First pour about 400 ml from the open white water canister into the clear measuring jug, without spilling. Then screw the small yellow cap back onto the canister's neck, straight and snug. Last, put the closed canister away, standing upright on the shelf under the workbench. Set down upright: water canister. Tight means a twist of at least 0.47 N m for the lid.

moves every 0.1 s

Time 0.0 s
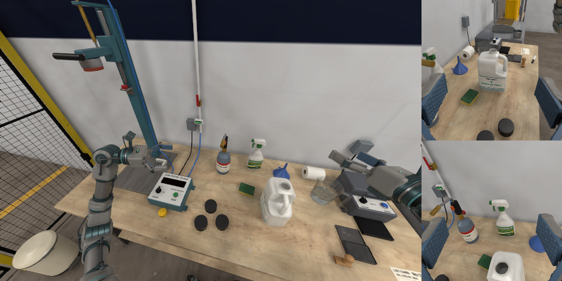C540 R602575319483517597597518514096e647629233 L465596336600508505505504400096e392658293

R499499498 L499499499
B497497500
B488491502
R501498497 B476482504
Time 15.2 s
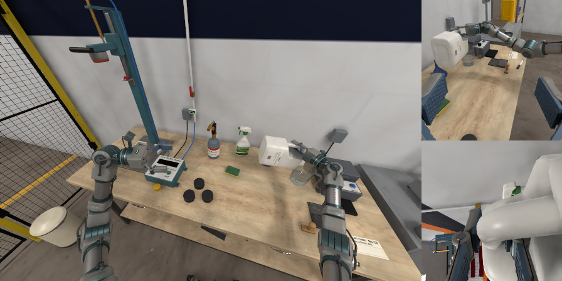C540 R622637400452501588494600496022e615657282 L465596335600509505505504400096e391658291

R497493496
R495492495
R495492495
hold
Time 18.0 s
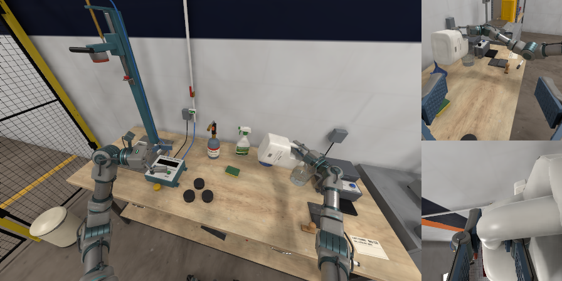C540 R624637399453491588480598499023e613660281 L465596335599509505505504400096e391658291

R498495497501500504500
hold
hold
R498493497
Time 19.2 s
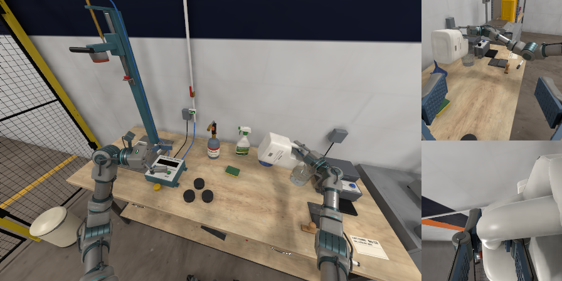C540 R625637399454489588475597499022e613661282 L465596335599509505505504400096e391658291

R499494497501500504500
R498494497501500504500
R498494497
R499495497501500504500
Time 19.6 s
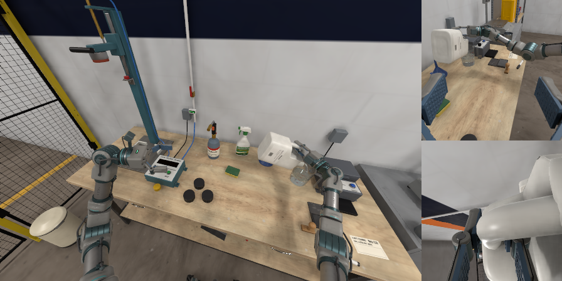C540 R625637399454487588474596500022e613661282 L465596335600509505505504400096e391658291

hold
R498495498
hold
hold
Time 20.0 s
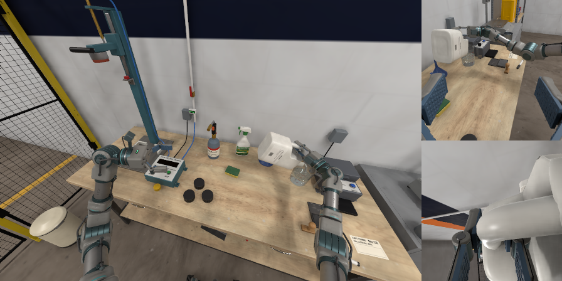C540 R626637399454487588473596500022e613661282 L465596335600509505505504400096e391658291

R498494497
hold
hold
hold
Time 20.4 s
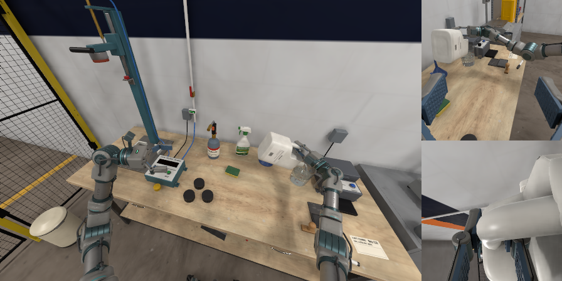C540 R626637399454487588473596500022e613661282 L465596335600509505505504400096e391658291

R498495498
hold
R498495497
hold
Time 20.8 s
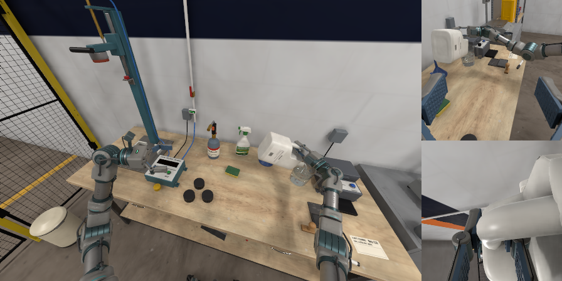C540 R626637399454487588473596500022e613661282 L465596335600509505505504400096e391658291

hold
hold
R499494497501500504500
R500494497501500505500
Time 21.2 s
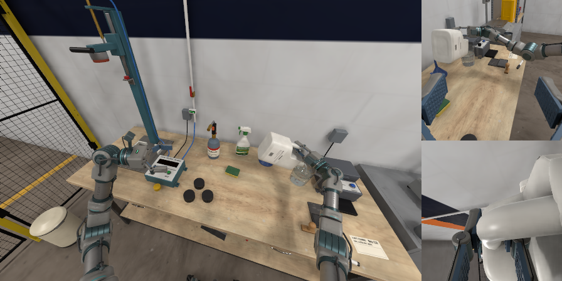C540 R626637399454486588472596500022e613661282 L465596335600509505505504400096e391658291

hold
R499494497
R499494497501500503500
R498494498501500502500
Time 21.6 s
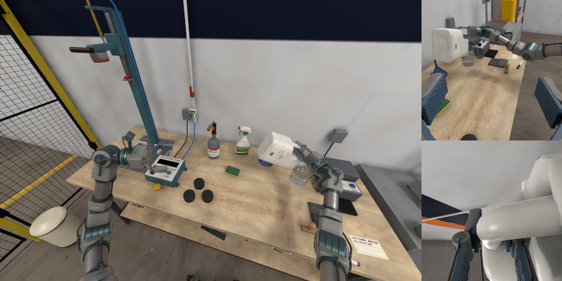C540 R627637399454485587470595501022e613661282 L465596335600509505505504400096e391658291

R493495499499501497500
R488494499498501491500
R487493499498500488500e501494504
R488491499498499488500e500491506
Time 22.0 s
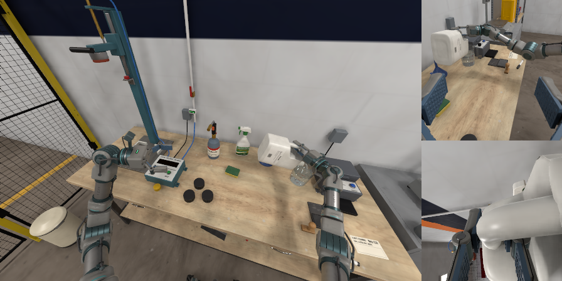C540 R623637400453494588484599498022e614660282 L465596335600509505505504400096e391658291

R488493499498499489500e501491505
R488493500498500490500e501492504
R488495500498500489500e501492504
R489494499499500490500e500493504
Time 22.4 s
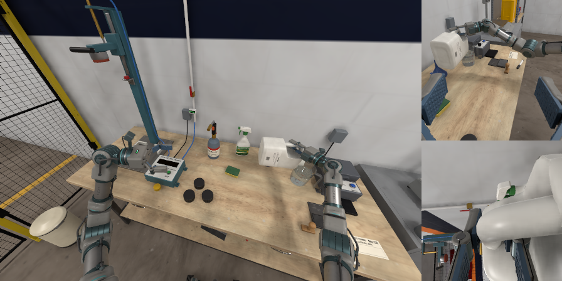C540 R619636401453509588505600493022e616657282 L465596335600509505505504400096e391658291

R493494498499500495500e499495504
Re498497504
hold
hold
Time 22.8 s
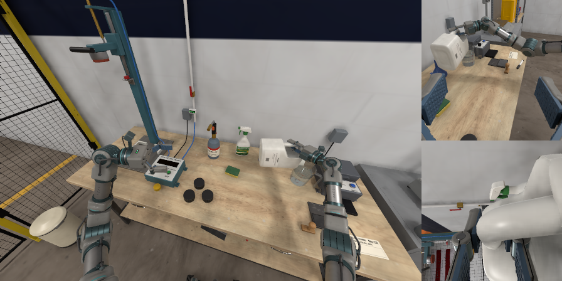C540 R618636401454513588511599492022e616656282 L465596335600509505505504400096e391658291

hold
hold
R498495497
hold
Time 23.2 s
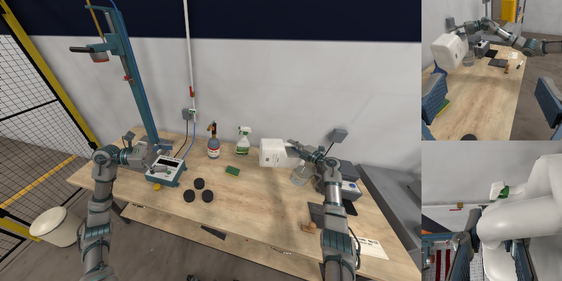C540 R618636401454513588511599492022e616656282 L465596335600509505505504400096e391658291

hold
hold
hold
hold
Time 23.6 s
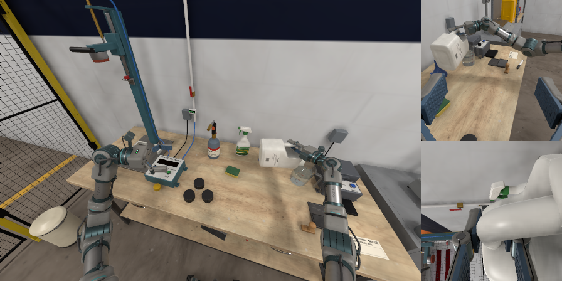C540 R618636401454513588511599492022e616656282 L465596335600509505505504400096e391658291

hold
hold
hold
hold
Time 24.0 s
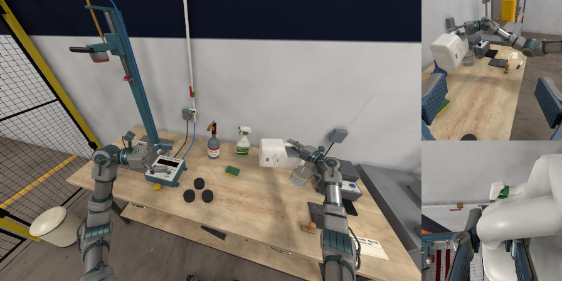C540 R618636401454513588511599492022e616656282 L465596335600509505505504400096e391658291

hold
hold
hold
hold
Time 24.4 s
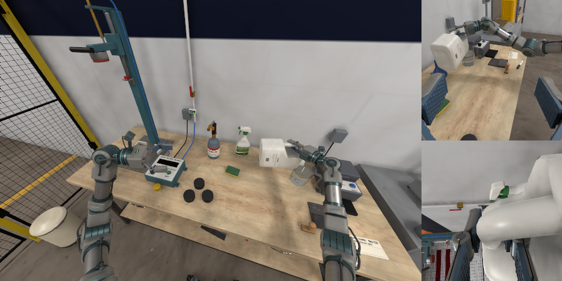C540 R618636401454513588511599492022e616656282 L465596335600509505505504400096e391658291

hold
hold
hold
R502495496502500508500
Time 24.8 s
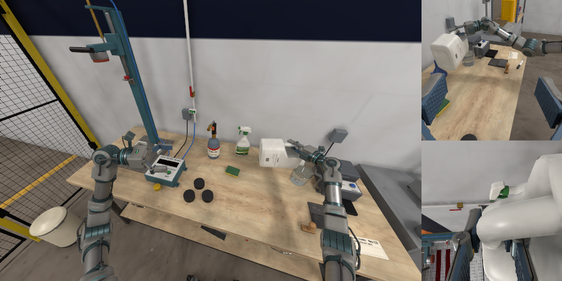C540 R618636401454513588511599492022e616656282 L465596335600509505505504400096e391658291

R507495494504500515500
R510496495504500518500
R511496496503500517500
R508496496503500516500
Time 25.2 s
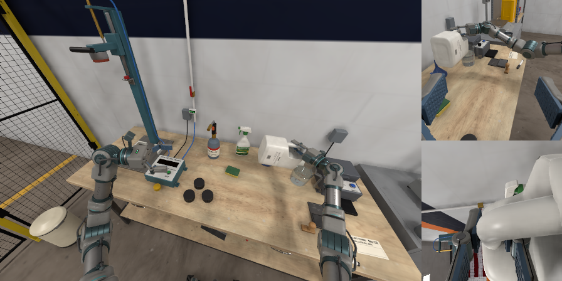C540 R623636400452498588489599497022e615658282 L465596335599509505505504400096e391658291

R506497496503501515500
R505498496503501512500
R504497496502500510500
R503496496502500508500
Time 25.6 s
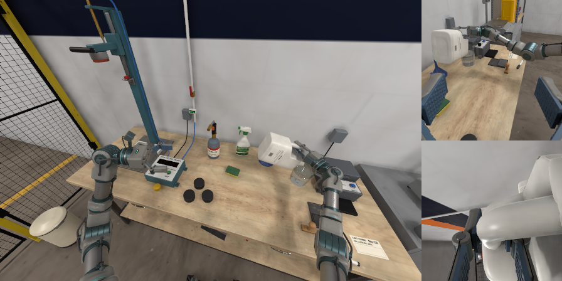C540 R626637399454487588473596500022e613661282 L465596335599509505505504400096e391658291

R502494497502500507500
R501494497
hold
hold
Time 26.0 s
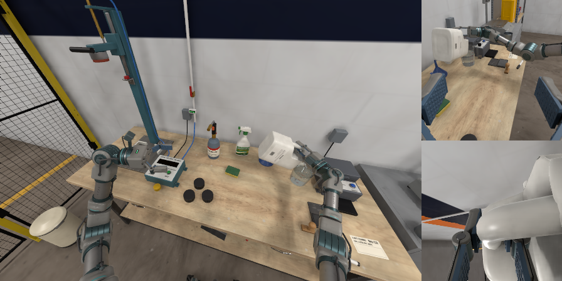C540 R627637399454484588469595501022e612661282 L465596335600509505505504400096e391658291

hold
hold
R497494498500500501500
R493494499499500496500
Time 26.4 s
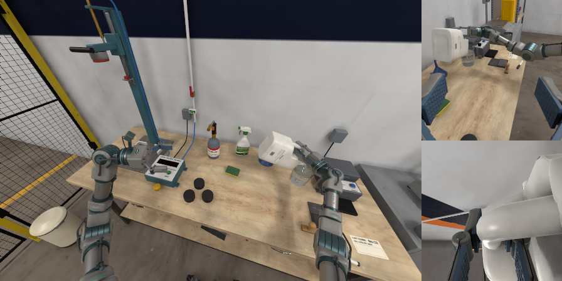C540 R627637399454485588469595501022e613661282 L465596335600509505505504400096e391658291

R489493500498500490500
R487493500498500487500
R487492499498500487500
R487493499497500487500
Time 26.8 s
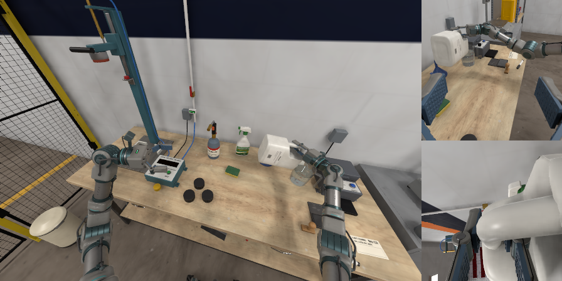C540 R623637400453498588490599497022e615658282 L465596335600509505505504400096e391658291

R487494499497500487500e500492505
R488495499498499489500
R489494499499499492500
R494495498500500497500
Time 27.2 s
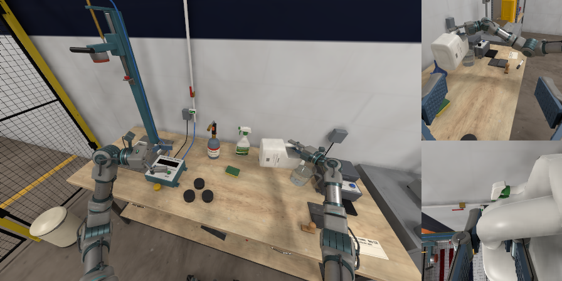C540 R619637401453512588511599492022e616656282 L465596335600509505505504400096e391658291

R497495497
hold
hold
hold
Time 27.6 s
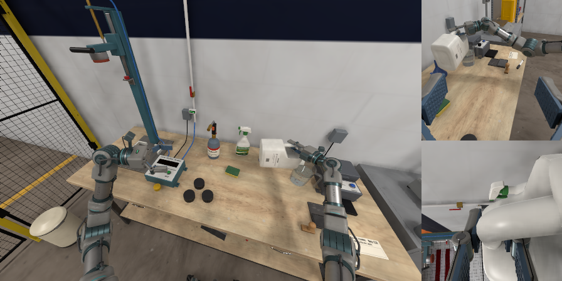C540 R618637401454513588512599492022e616656282 L465596335600509505505504400096e391658291

hold
hold
hold
hold
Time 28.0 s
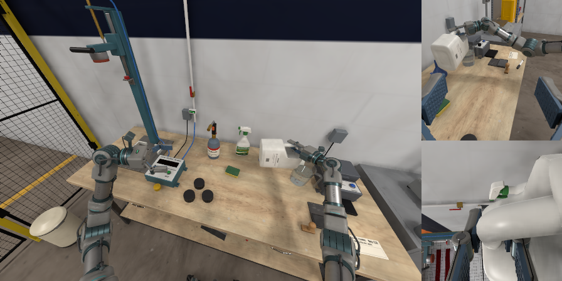C540 R618637401454512588512599492022e616656282 L465596335600509505505504400096e391658291

hold
hold
hold
hold
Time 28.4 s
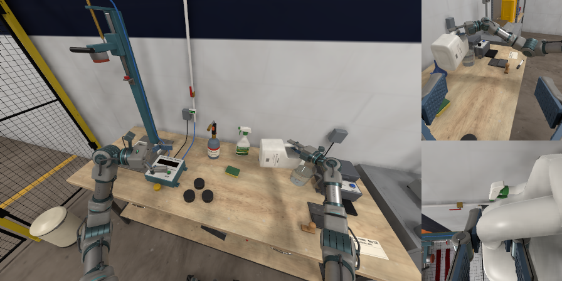C540 R618637401454512588512599492022e616656282 L465596335600509505505504400096e391658291

hold
hold
hold
hold
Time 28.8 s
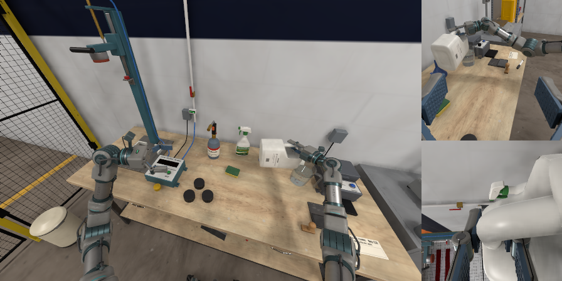C540 R618637401454513588512599492022e616656282 L465596335600509505505504400096e391658291

R496494496500500499500 L498499497500500500478
R495493495499499496500
R493494494499498493500
R490494492499498490500 L498498498
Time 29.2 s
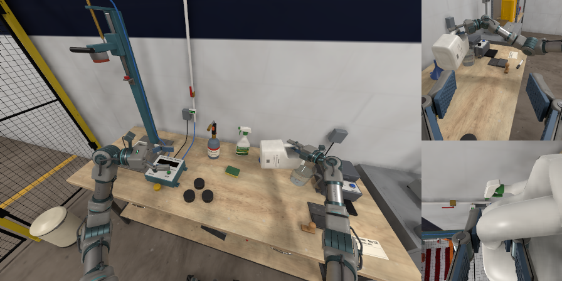C540 R617636400454518587520597490022e618655281 L465597335599509505505503400073e391658291

R486495490498497488500
R482494487498495486500
R478495483499493486500
R475496481500493486500
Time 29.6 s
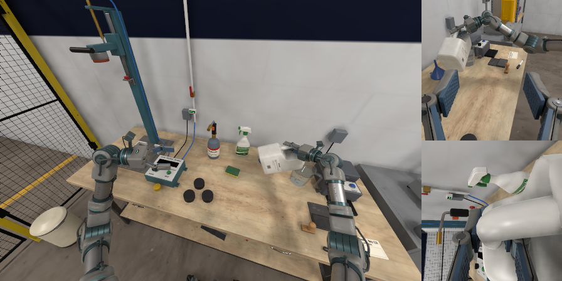C540 R610636395454532583543590489022e621653279 L465596335599509505505503400074e391658291

R472499480499492486500
R470499479499491486500 L497499498
R467500478500491486500 L493505501499497501500
R465501477501490486500 L488513504498494503500
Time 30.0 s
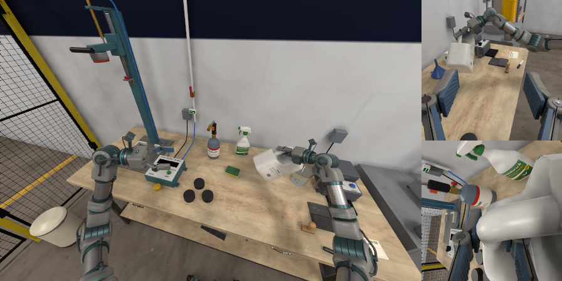C540 R598638387454545577564576494022e624653275 L464598336599510507506503400074e390658290

R463502476501489486500 L482520506496491504500
R463502475502489486500e500503499 L477527508495488506500
R461504473503489487500e499505499 L475532510494486507500
R460505472503489487500e499504499 L473535511494485507500
